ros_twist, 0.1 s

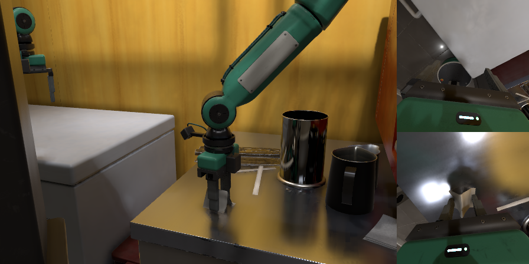R 187 -407 16, 0 -1 -100, 60 -80 1, 44. L 616 -25 211, 0 0 -100, 0 -100 0, 110. Camera -444 -104 376, 89 -36 -27, -38 -92 -2

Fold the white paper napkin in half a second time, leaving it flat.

right_twist: {linear: {x: 0.004, y: 0.005, z: 0.070}, angular: {x: 0.00, y: 0.00, z: 0.00}}
right_gripper: {position: 0.044}
left_twist: {linear: {x: 0.000, y: 0.000, z: 0.000}, angular: {x: 0.00, y: 0.00, z: 0.00}}
left_gripper: {position: 0.110}
